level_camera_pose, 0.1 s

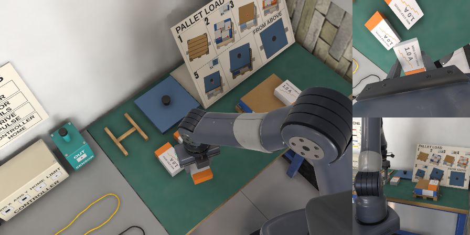R -14 1020 419, -1 100 0, 94 1 34, 53. Camera 1108, -6 87 49, 100 7 0
R497755355499600500594501534053

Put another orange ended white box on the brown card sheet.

R504754360500600500598500518043
